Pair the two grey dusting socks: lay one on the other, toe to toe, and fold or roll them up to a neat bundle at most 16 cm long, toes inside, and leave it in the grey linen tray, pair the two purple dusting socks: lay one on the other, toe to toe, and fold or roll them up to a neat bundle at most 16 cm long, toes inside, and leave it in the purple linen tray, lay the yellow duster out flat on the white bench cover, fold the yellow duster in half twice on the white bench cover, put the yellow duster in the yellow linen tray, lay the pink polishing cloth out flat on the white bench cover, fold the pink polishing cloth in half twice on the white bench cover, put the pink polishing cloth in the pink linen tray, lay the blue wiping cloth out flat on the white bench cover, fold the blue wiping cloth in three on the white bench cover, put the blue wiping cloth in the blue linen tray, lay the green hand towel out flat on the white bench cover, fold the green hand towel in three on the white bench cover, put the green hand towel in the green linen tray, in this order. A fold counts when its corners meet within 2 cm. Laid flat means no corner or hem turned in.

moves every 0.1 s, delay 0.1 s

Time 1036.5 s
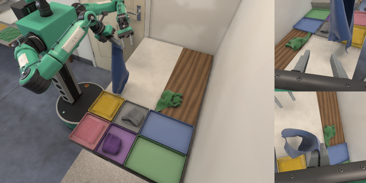C551 R477645453561578512576446464002e391633376 L487684500520551416406534499050e461670636

R507488500498500496500 L493515498486497509500
R507489500498500497500 L493513498486497508500
R506490500498501497500 L493512497487498508500
R506491501498501498500 L494511497488499508500
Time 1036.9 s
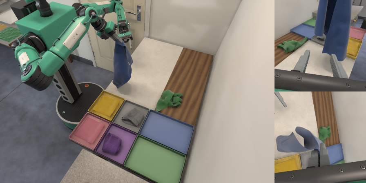C551 R481640454564576510574442465002e393631378 L485690499517535408403520489050e455674641

R505492501498500498500 L495510496489498507500
R504493500498500498500 L495509496490498507500
R502494499 L495508497490499506500
R501495500 L496507497491499506500
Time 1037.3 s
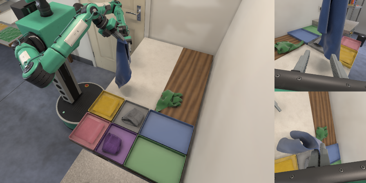C551 R483637454566575507572439467002e395629380 L483695498516522404401507485050e453678642

R500497500500500499500 L497505498494499504500
hold
R498499499
hold
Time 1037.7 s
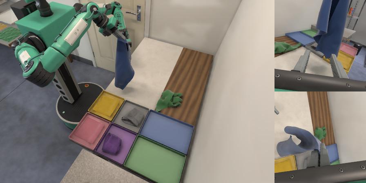C551 R484636454567574507571438467002e395628381 L482697498516514402401500483050e452681642

hold
L498499499
hold
R498499499
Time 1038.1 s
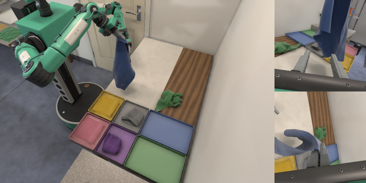C551 R484636454567574507571438467002e395628381 L482697498516514402401500483050e452681641

hold
R497499499
hold
hold
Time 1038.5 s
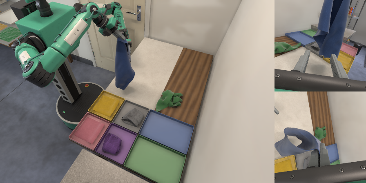C551 R484636454567574507571438467002e395628380 L482697498516514402401500483050e452681641

hold
hold
hold
hold
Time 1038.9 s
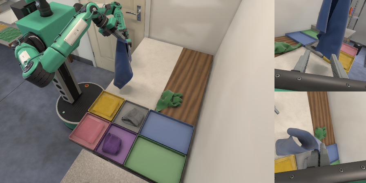C551 R484636454567574507571438467002e395628380 L482697498516514402401500483050e452681641

hold
hold
hold
hold
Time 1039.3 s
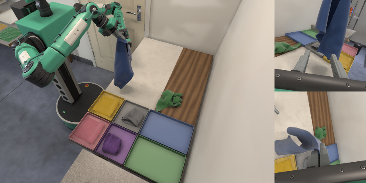C551 R484636454567574507571438467002e395628380 L482697498516514402401500483050e452681641

hold
hold
hold
hold
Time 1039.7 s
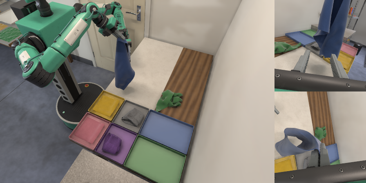C551 R484636454567574507571438467002e395628380 L482697498516514402401500483050e452681641

hold
hold
hold
hold
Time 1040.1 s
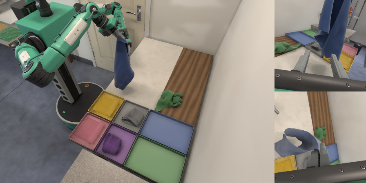C551 R484636454567574507571438467002e395628380 L482697498516514402401500483050e452681641

hold
hold
hold
hold
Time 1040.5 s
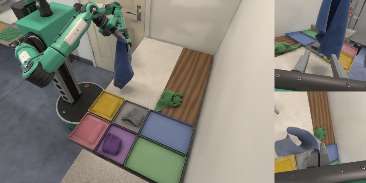C551 R484636454567574507571438467002e395628380 L482697498516514402401500483050e452681641

hold
hold
hold
hold
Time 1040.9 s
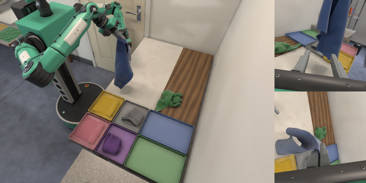C551 R484636454567574507571438467002e395628380 L482697498516514402401500483050e452681641

hold
hold
hold
hold
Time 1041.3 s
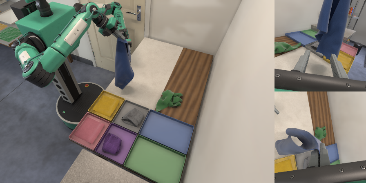C551 R484636454567574507571438467002e395628380 L482697498516514402401500483050e452681641

hold
hold
hold
hold
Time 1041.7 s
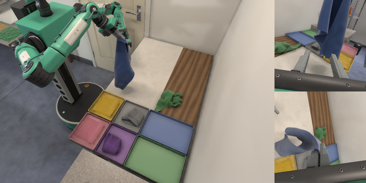C551 R484636454567574507571438467002e395628380 L482697498516514402401500483050e452681641

hold
hold
hold
hold
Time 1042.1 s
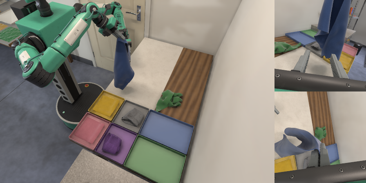C551 R484636454567574507571438467002e395628380 L482697498516514402401500483050e452681641

hold
hold
hold
hold
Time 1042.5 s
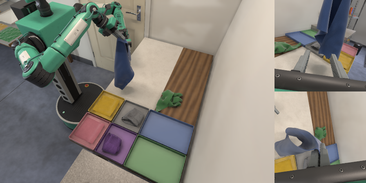C551 R484636454567574507571438467002e395628380 L482697498516514402401500483050e452681641

hold
hold
hold
hold
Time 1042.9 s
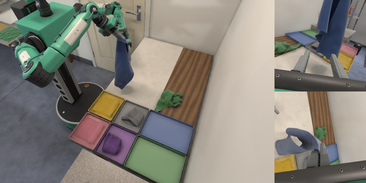C551 R484636454567574507571438467002e395628380 L482697498516514402401500483050e452681641

hold
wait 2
R499499499500498500500
R499499499500495500500 L499500499500501500500e508486497
R499499499500493500500 L499501498500502500500e514473495
